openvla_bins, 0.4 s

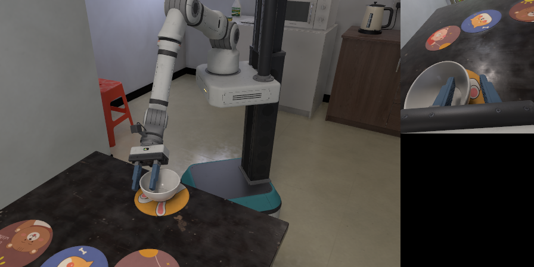R -162 151 902, -8 87 -48, -94 9 32, 45. Camera 1358, 0 -87 -49

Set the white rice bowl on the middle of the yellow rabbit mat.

128 108 124 128 128 128 104
